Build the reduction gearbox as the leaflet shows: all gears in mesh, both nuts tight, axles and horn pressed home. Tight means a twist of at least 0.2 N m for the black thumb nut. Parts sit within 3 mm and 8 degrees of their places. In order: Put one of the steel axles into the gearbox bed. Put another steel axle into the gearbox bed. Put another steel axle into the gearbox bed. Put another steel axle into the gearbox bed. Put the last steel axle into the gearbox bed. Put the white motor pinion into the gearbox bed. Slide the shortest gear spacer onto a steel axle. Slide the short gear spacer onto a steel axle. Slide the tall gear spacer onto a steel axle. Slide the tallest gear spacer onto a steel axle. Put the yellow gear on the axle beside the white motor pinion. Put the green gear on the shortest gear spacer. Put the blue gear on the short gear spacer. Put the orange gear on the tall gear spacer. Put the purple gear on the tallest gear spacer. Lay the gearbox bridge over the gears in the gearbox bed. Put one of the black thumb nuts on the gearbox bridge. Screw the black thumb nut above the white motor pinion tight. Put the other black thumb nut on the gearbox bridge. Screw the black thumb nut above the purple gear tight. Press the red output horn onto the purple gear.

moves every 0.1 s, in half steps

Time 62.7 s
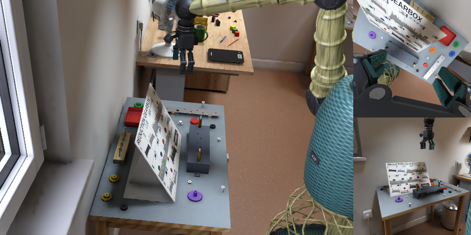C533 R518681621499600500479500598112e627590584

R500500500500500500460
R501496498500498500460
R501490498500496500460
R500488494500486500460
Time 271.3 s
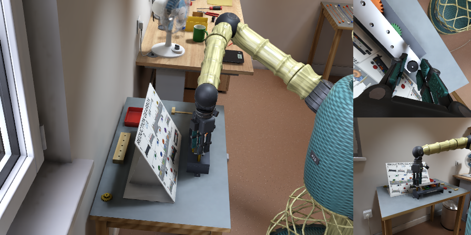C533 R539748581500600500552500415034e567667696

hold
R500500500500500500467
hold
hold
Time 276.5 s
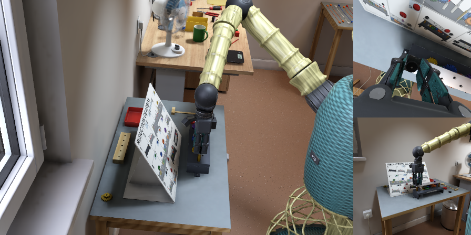C533 R539747581500600500487500599034e574642686

R500500500501398502500
R500500500501398502500e491534517
R502498499500396500500
R500500500500396500500e490532516
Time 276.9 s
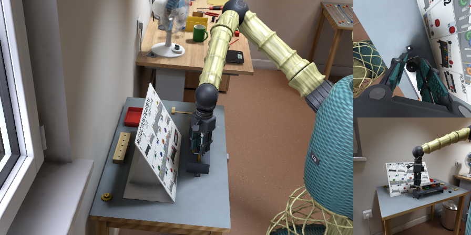C533 R539747581500600500420500560034e572649690

R499500498500396500500
R502500499500396500500e491530511
R502500499500398500500
R500500500500398500500e493528511
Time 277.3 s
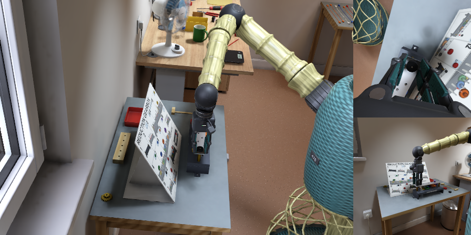C533 R539748581500600500401500486034e570656692

R499500498498396501500
R500500500498396501500e495524510
R500500500501396502500
R499500498501396502500e493522506
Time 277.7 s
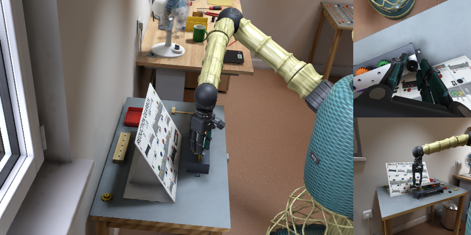C533 R539747581500600500441500419034e569660694

R501500498500396500500
R500500500500398500500e494524508
R500500500500398500500
R502500499500402500500e495520506
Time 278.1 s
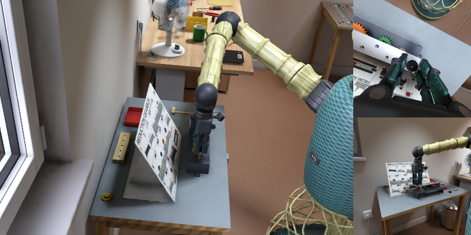C533 R539748581500600500516500401033e567665695

R500500500500416500500
R500500500500452500500
hold
R502498499500498500500
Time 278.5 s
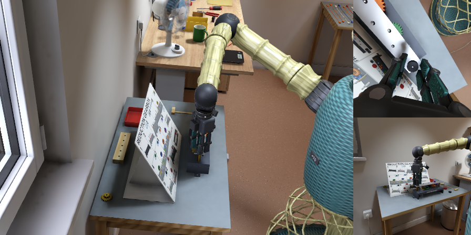C533 R539748581500600500553500415033e567667696

R502500499500500500467
hold
R499500498
hold
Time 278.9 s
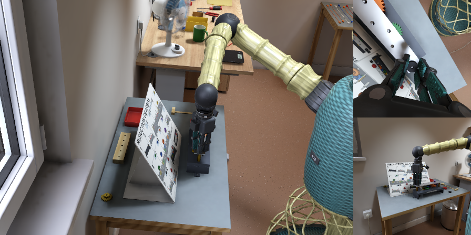C533 R539748581500600500553500415023e567667696

R498500501500508500500
R498500501500542500500e502496501
R500500500500578500500
R500500500500596500500e505482496
